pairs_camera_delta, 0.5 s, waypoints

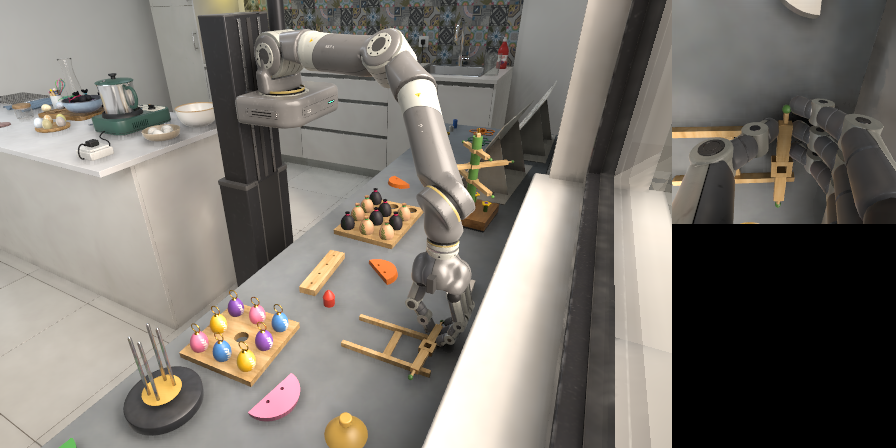R 212 211 885, 6 90 43, 86 18 -48, 11, tips 0 -17 176, 30 15 178, 0 17 179, -30 17 178. Base. Camera 1451, -3 -88 -48

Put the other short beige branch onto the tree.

position x=-34 y=-118 z=+6 rotation rx=-1.0 ry=-10.7 rz=-7.5 grip=-11 thumb thumb_x=+0 thumb_y=+10 thumb_z=-4 index index_x=+0 index_y=-3 index_z=-1 middle middle_x=+0 middle_y=-7 middle_z=-2 ring ring_x=+0 ring_y=-4 ring_z=-2 | base forward=+0 left=+0 turn_left=+0.0
